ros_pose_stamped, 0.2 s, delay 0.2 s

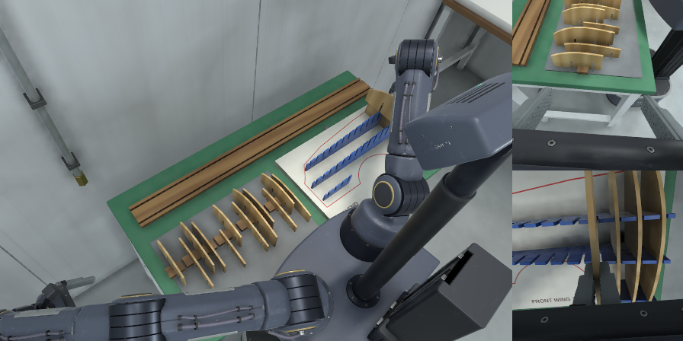R 302 -629 170, -1 0 -100, -11 -99 0, 6. L 395 510 211, -9 -76 -64, -99 11 0, 110. Base. Camera -22 465 1191, 37 -42 -83, -69 -72 5
right_pose: {position: {x: 0.3018, y: -0.6285, z: 0.1700}, orientation: {x: -0.998, y: 0.055, z: 0.006, w: 0.001}}
right_gripper: {position: 0.0055}
left_pose: {position: {x: 0.3950, y: 0.5097, z: 0.2109}, orientation: {x: 0.605, y: -0.675, z: 0.280, w: 0.316}}
left_gripper: {position: 0.1100}
base: {forward: 0.0000, left: 0.0000, turn_left: 0.000}

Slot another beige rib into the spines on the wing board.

right_pose: {position: {x: 0.3019, y: -0.6297, z: 0.1596}, orientation: {x: -0.998, y: 0.055, z: 0.006, w: 0.001}}
right_gripper: {position: 0.0002}
base: {forward: -0.0001, left: 0.0000, turn_left: 0.000}
